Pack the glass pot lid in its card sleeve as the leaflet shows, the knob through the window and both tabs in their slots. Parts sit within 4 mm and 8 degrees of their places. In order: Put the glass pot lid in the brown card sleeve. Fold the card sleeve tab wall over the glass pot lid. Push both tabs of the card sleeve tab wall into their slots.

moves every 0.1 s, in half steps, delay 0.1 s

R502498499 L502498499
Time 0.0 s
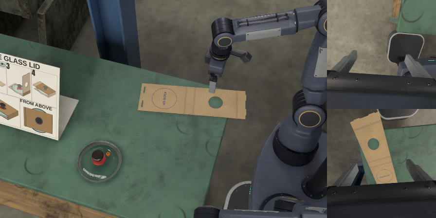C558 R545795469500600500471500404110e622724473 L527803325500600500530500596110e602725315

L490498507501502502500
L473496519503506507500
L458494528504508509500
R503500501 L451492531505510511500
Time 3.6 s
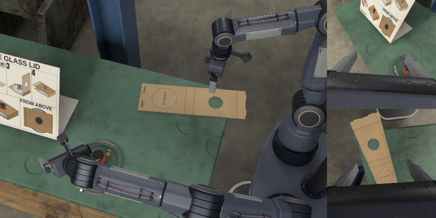C558 R546796469499600499470499405110e623724473 L420789394448564556581515557110e526754340

R526512514490506507500 L516516510499480494494
R525514515488508508500 L517520514501478493504
R527516516486510508500 L519522513501476493505
R532516516486508508500 L519524513501474493500
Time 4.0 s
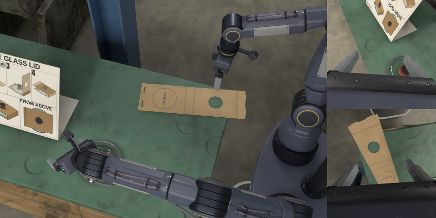C558 R551799472494599491465489407110e630724471 L423793396443567548571511570104e530749342

R535516519486510508500 L522526514500472491504
R535518519486510508500 L523528516500470491500
R536520521484510509500 L523530516500468491497
R536518521484510509500 L523530516500468491500
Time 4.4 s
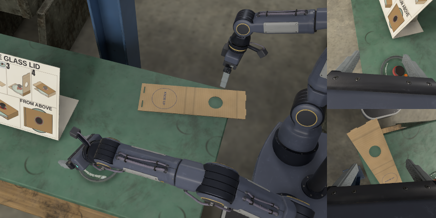C558 R558803477486597481459477412110e638724468 L427799400438570535555507583095e535743350

R537518523483512510500 L525532517502466490497
R537518523483512510500 L527532516502466490500
R537518523483512510500 L528532518499466489497
R538518520484512509500 L525530517499466489500
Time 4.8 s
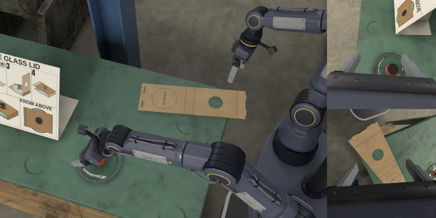C558 R566807482477592470454462419110e642724465 L432807404436574520532502595089e540741363

R539518522485512511500 L528532518502466490497
R537516523484510509500 L527532516502468490500
R537516523484510509500 L525532515500468491497
R536516521484512509500 L525530515500468491500
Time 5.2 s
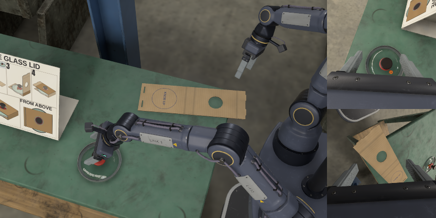C558 R573811487467586461451449429110e643723463 L438814408439579505508500600083e543743377

R535516519484510509500 L526528514500470491500
R532516518486510508500 L526528513500472491500
R530516517488510508500 L524528513501472493496
R528512514487508506500 L521524512501474493500
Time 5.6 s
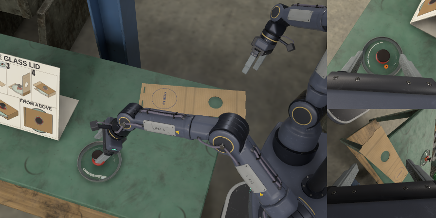C558 R581815492457578455450438440110e640723464 L443821411445583492485500599079e545748387

R526512514488508508500 L521520512501478493500
R524512513490506507500 L517518508501480493500
R520508511493506503500 L514516507502482495500
R514504507495504502500 L511512504501488497500
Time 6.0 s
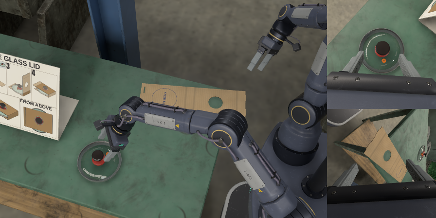C558 R586818496451572451450431448110e634723469 L447825414451586483468500595079e545753394

R507502501 L507504501499494498503
hold
hold
hold
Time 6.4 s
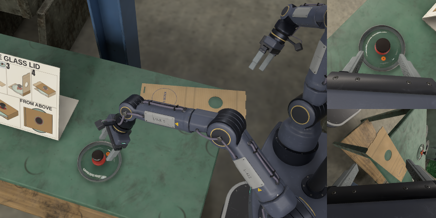C558 R587819496450571450450429450110e632724470 L448827415453586481464501593079e545756396

L501498497502502499495
hold
L501498497500500500500
hold
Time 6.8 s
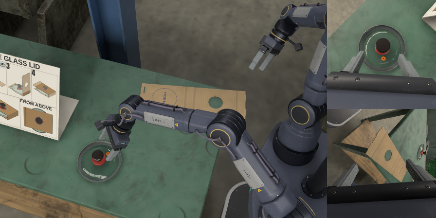C558 R587819496450571450450429450110e632724470 L448826415453587482465500594077e545755395

hold
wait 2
L502498495
R502496495
L502498495
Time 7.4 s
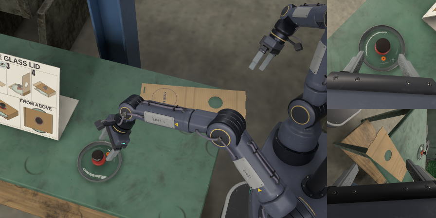C558 R587819496450571450450429450110e632724470 L448826415453587482465501594077e545755395

hold
hold
L499500498501500502503
L497506497
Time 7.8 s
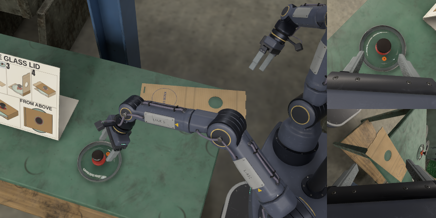C558 R587819496450571450450429450110e633724470 L448826414453587482465501594077e545755395

L491514495500500500496
L483520492
L481524491500500500490
L479528492
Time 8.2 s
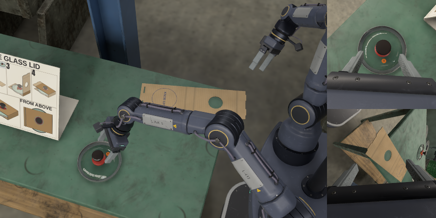C558 R587819496450571450450429450110e633724470 L446829414453586482464501593080e543757395

L479528492500500500492
L478528490
L480526489
L483522492
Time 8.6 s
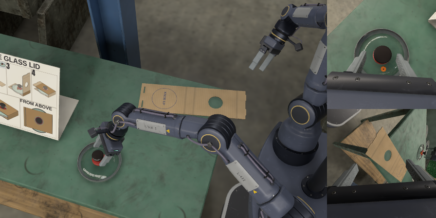C558 R587819496450571450450429450110e633724470 L440836412453586481464501593068e538763395

L489518494
L494508496
L498502496503500501503
hold
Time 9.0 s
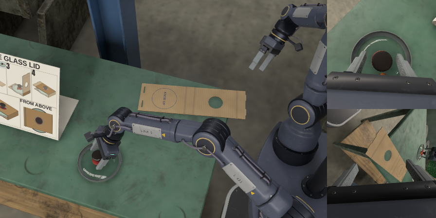C558 R587819496450571450450429450110e633724470 L438840411453586481464501593068e535767394

L502498499500500500500
L502498499
L501498497500500500503
L501498497500500500495
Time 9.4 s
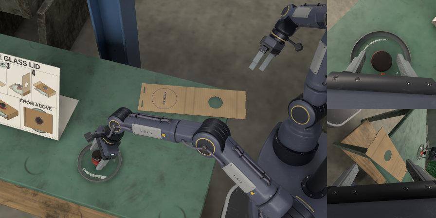C558 R587819496450571450450429450110e633724470 L438840412453587482464500593071e535767394

L501498497
hold
L501498497500500500505
hold
L503498497500500500492
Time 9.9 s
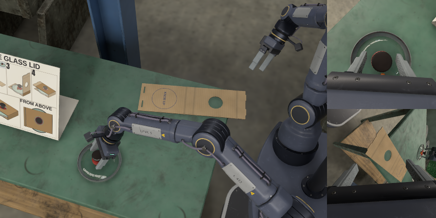C558 R587819496450571450450429450110e633724470 L437840412453587482465501593066e535767394

hold
hold
hold
L501500497500500500492
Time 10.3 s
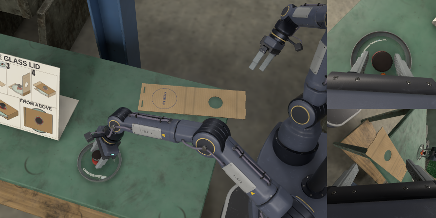C558 R587819496450571450450429450110e633724470 L438840411453587482465501593058e535767394

hold
L501498497501500502492
hold
L501498497500500500492
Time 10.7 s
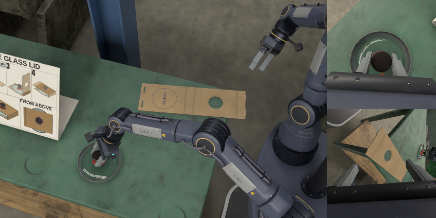C558 R587819496450571450450429450110e633724470 L438840411453586482465500593042e535767394

hold
L501500497500500500492
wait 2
L502490499
L502480499
L503472501500504500500
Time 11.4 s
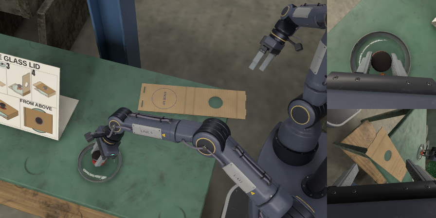C558 R587819496450571450450429450110e633724470 L438840411453586482464501593041e535767394

R503498497 L506472504500508500500
L511472510500516500500
L516474515502522499500
L521476521502526499500
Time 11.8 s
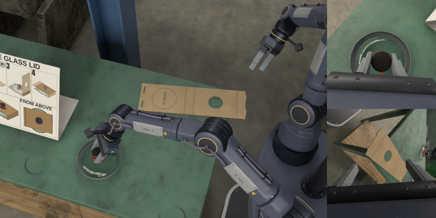C558 R587819496450571450450429450110e633724470 L438834413452586484471501596041e537763393

L523480522500526500500
L525484526500526500500
L527484530501528502500
L528486533501530502500
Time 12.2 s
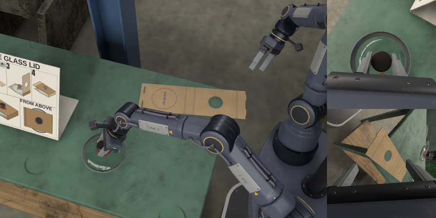C558 R587819496450571450450429450110e633724470 L443831418450587495490501600041e541756391

L531486534500532500500
L534490535500532500500
L535494537500532500500
L535496539500532500500
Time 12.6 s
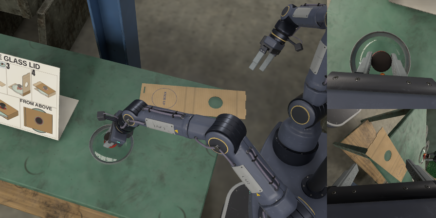C558 R587819496450571450450429450110e633724470 L449829426450586507515501599041e544750388

L535496539502532499500
L539496542502534499500
L539496542500534500500
L540498543500534500500
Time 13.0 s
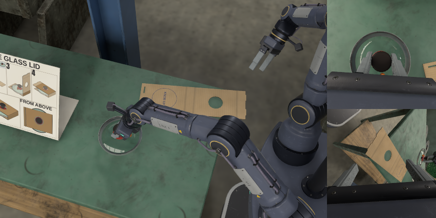C558 R587819496450571450450429450110e633724470 L457828436454586520539500592041e544747384

L540498545500536500500
L542498544500536500500
L542496544502534499500
L542496544502534499500
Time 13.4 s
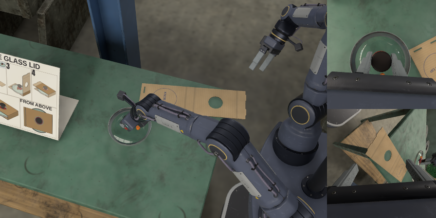C558 R587819496450571450450429450110e633724470 L466829446460586531563501578041e543746381

L543496542500536500500
L542496540500536500500
L541496543500534500500
L541496543500534500500
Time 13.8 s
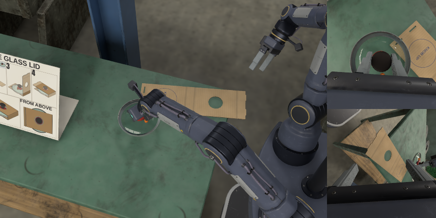C558 R587819496450571450450429450110e633724470 L475829457470587541581500558041e541747379

L541496541500534500500
L539496537502534499500
L538500535502534499500
L536504536500532500500
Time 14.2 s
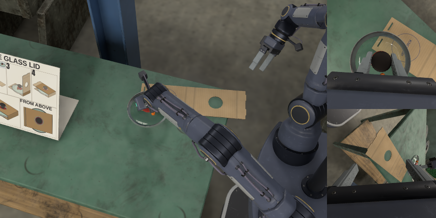C558 R587819496450571450450429450110e633724470 L484829466482587547594500535041e538750380

L536508536500532500500
L535510533502532499500
L533514529502530499500
L530514526501528502500
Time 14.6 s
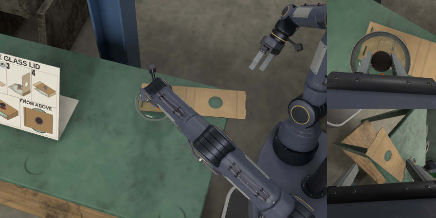C558 R587819496450571450450429450110e633724470 L491831475495587550599500510041e534756382

L530512526501528502500
L526510523500526500500
L523510520500526500500
L518506516502526499500
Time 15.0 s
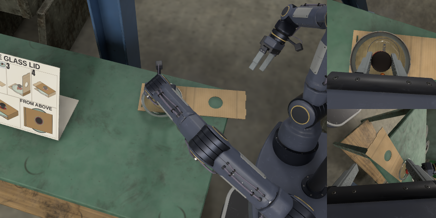C558 R587819496450571450450429450110e633724470 L497834481505587550599500489041e532762386

L517502512502522499500
L510498507500512500500
L504496500
hold
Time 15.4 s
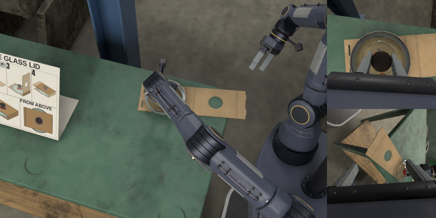C558 R587819496450571450450429450110e633724470 L500836484513587548597500474041e531767389

hold
L498500496
L495502498
L493504499
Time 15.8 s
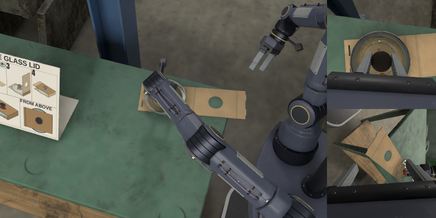C558 R587819496450571450450429450110e633724470 L500836484513587548597500474041e531768389

L495504498
L497504497
L498504496
L501504497
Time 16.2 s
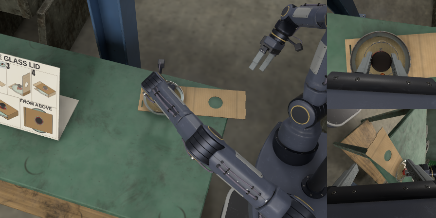C558 R587819496450571450450429450110e633724470 L499838484513587548597500474041e531769390

L501502497
hold
hold
L504496498
L506496499
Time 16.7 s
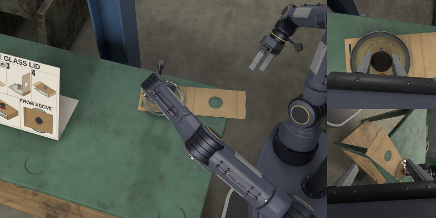C558 R587819496450571450450429450110e633724470 L499839484513587548597500474041e530770390

L506496499
L504496500
hold
L501498497
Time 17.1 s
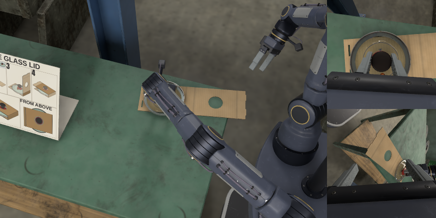C558 R587819496450571450450429450110e633724470 L499839485513587548597500474041e531770390

hold
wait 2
L501500497500500500527
hold
hold
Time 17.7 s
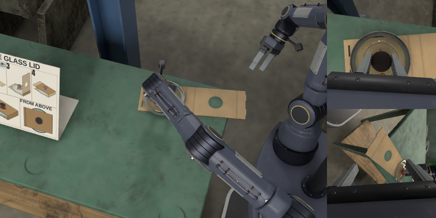C558 R587819496450571450450429450110e633724470 L499839485513586549597500474041e530770390

hold
hold
hold
hold
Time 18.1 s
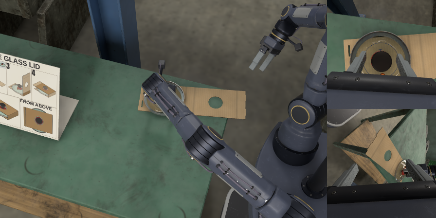C558 R587819496450571450450429450110e633724470 L499839485513586549597500474068e530770390

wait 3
R501504497497502503497 L500486491
R501512497493502508490 L498472486
R501516497492502510500 L496466482
R501520497490502511500 L496466482
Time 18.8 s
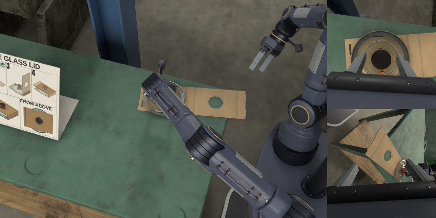C558 R587820496447568449452427452110e631724472 L499836483513586549597500474068e531768389

R501522497488502512500 L496468477
R501524497489502514490 L496474473
R501524497487502515500 L497478469
R503526497485502516493 L499478465502500499503
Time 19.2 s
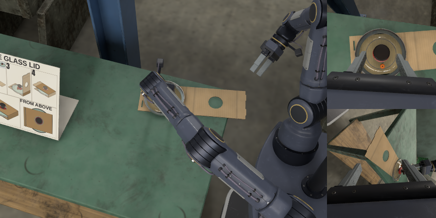C558 R587825496441558444458418460090e623728482 L498830479513586549597500474068e531764385

R501526497486502517500 L501480464506498499500e500470462
R501528497486502517493 L503478459508496498497
R501528497486502517500 L506480455508496498500
R501528497486504517494 L508482455510496498492
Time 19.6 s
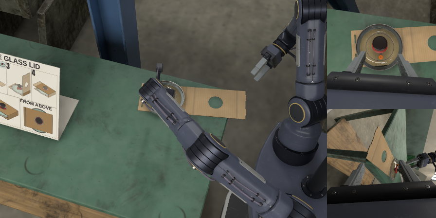C558 R587831496434543439469410470076e616737495 L498826471512585552597501476071e531757376

R503528497485504516500 L512482450512494497500
R502526499485502516493 L513484448513494499500
R502528499486502517500 L514484445514494498500
R504526498486502517495 L517486446514494496496
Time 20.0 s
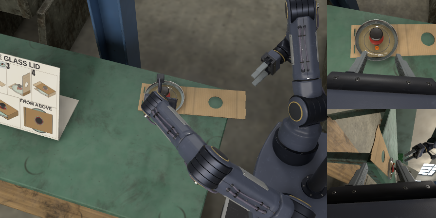C558 R587838496428527437480404481063e613750507 L500822461511580560598501480063e531750362

R504524498485502516500 L518488448515492495500
R502522499488502512495 L517490450516492497500
R501522497490502511500 L517492450514494498500
R501520497491502513497e513548525 L516494453514494498496
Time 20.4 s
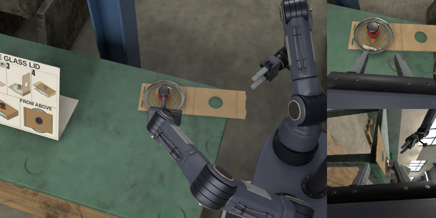C558 R587844496425512435491401492053e613763516 L503820450509572569599501486059e532746346

R502516499490502511500 L515496460512494497500
R504512498493502508500e518530516 L513496466510494498500
R502506499497502503500 L505496478
L502498490504500498500
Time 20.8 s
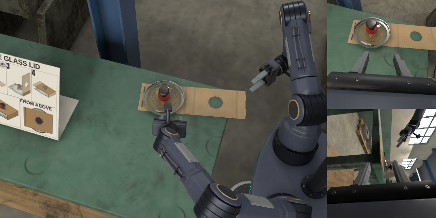C558 R588848496423501436500400499050e616772520 L506819442506565576600501491055e534746334

R502500499500500500500
hold
R500498496500500500494
R491498491e504496498
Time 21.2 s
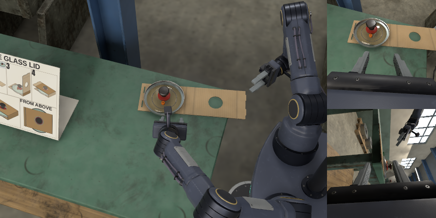C558 R588848496423500436500400500050e617773521 L507819441507564577600500491055e534746333

R482498484500500500487
R476498476
R472498473500500500479
R470498472
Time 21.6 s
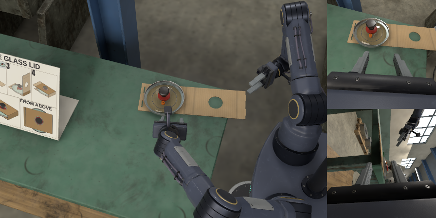C558 R584848493423500436500400500037e616772520 L507819441507564576600500491055e534746333

R470500472500500500495
R474500477
R480498481
R491498489
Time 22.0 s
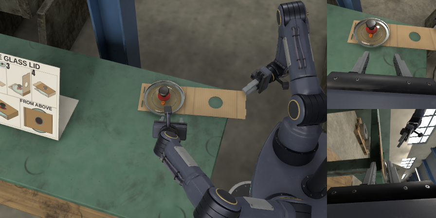C558 R578848488423500436500400501024e613771520 L507819441507564576600500491055e534746333

hold
R501498497
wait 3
R500498500
hold
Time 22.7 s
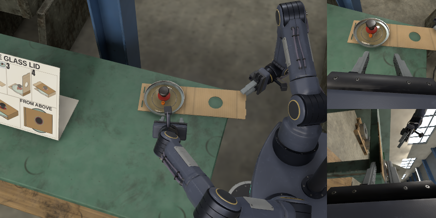C558 R576848486423500436500400500024e612770520 L507819441507564576600500491055e534746333

hold
hold
R502500499500500500476
hold
hold
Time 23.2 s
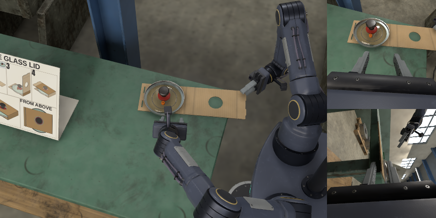C558 R576848487423500436500400501024e612771520 L507819441507564576600500491055e534746333

R501498497
hold
hold
hold
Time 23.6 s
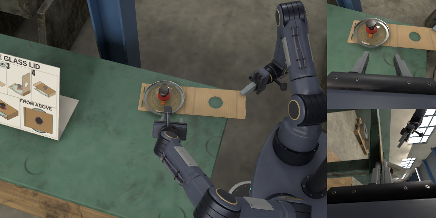C558 R576848487423500436500400500002e612771520 L507819441507564576600500491055e534746333

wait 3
R501490497501500497500
R501482497500500491500
R499472498498500486500
R499464498498500481500
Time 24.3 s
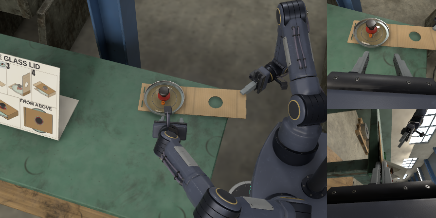C558 R576846487423502436497400500002e612767518 L507819441507564576600500491055e534746333

R497460497499500478500
R495458498498500477500
R493460499497500479500
R493460499498500481500
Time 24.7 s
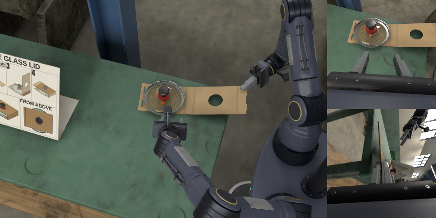C558 R575838487424514436480402502002e612753510 L507819441507564576600500491055e534746333

R493462499498500481500
R491460500497500479500
R488460499499500478500
R487462500498500481500
